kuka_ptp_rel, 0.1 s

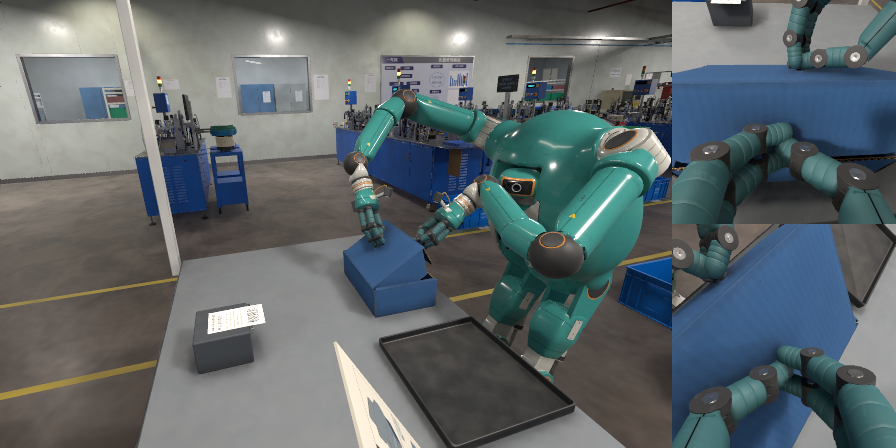R joints 123 40 -131 76 -1 44 142, 547 -18 940, -7 57 -82, 73 58 35, 0, tips 0 -1 144, 12 2 145, -12 2 145. L joints 67 31 -66 131 8 -107 173, 447 13 931, 80 -9 -59, -11 -99 0, 0, tips 0 1 143, 12 -2 144, -12 -1 145. Torso joints 461. Base. Camera 903 810 1304, -26 -91 -33, -96 29 -3

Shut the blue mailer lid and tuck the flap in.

R: PTP_REL {A1 -0.05, A2 0.11, A3 0.04, A4 0.46, A5 -0.29, A6 -0.71, A7 -0.53}
L: PTP_REL {A1 -1.00, A2 0.05, A3 -0.81, A4 -0.36, A5 -2.23, A6 0.95, A7 -0.09}
